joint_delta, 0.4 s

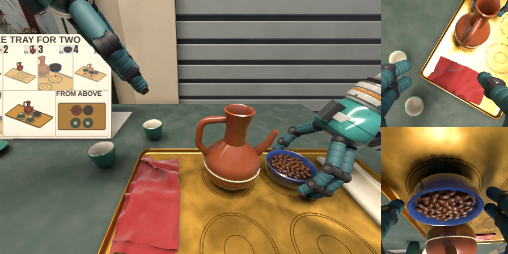R joints 68 72 -78 102 106 -48 -144, 436 -207 33, 2 47 -88, -100 5 0, 104, tips 0 -61 146, 12 60 147, -12 60 147. L joints 89 69 -71 120 -88 57 -82, 442 89 210, 22 -44 -87, -90 -45 0, 85, tips 0 52 145, 12 -50 147, -12 -51 147. Torso joints 480. Base. Head 0 30. Camera 199 0 259, 87 0 -50, 0 -100 0

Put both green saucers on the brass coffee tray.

R524535511530512472525505t500497500i500502500m500501500 L539471463505454556669507t500504500i500496500m500496500 T501 B500500500 E500500
